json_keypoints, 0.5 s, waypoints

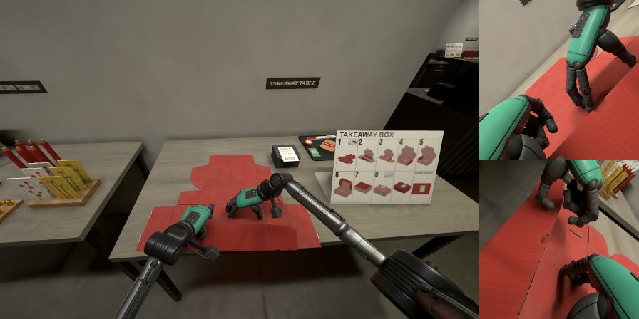R 478 -62 794, 1 3 -100, 19 98 3, 96, tips 14 -13 123, 21 106 124, 2 110 125, -13 107 122, -28 104 102. L 436 71 826, 27 -10 -96, -90 34 -29, 18, tips 16 -24 104, 17 -71 108, 6 -44 74, -10 -40 66, -22 -39 60. Base. Head -5 35. Camera 115 -7 1367, 78 -7 -63, -9 -100 1
{"right": {"points": [476.3, -64.9, 914.2, 467.0, -118.7, 792.7, 488.5, -4.8, 795.9], "thumb": [14.1, -12.7, 122.7], "index": [21.0, 105.9, 124.2], "middle": [1.5, 109.8, 124.6], "ring": [-12.5, 106.7, 121.6], "little": [-28.1, 104.4, 102.2]}, "left": {"points": [403.3, 83.3, 940.8, 418.5, 77.7, 820.4, 452.7, 64.9, 831.3], "thumb": [16.0, -24.1, 104.4], "index": [16.8, -70.9, 107.9], "middle": [6.2, -43.6, 74.2], "ring": [-9.9, -40.0, 66.1], "little": [-21.7, -39.0, 59.9]}, "base": [0.0, 0.0, 0.000], "head": [-0.086, 0.612]}

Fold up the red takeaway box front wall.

{"right": {"points": [476.5, -64.8, 905.1, 466.5, -116.9, 784.4, 486.4, -9.2, 785.9], "thumb": [14.5, -8.0, 123.7], "index": [21.1, 105.6, 124.2], "middle": [5.0, 102.1, 126.7], "ring": [-12.6, 106.7, 121.6], "little": [-28.2, 104.3, 102.2]}, "left": {"points": [428.3, 79.1, 919.3, 430.5, 78.1, 797.8, 466.1, 64.8, 804.7], "thumb": [15.9, -23.5, 107.6], "index": [16.7, -70.2, 107.4], "middle": [6.2, -43.6, 73.6], "ring": [-10.0, -40.1, 65.4], "little": [-21.5, -39.0, 59.9]}}
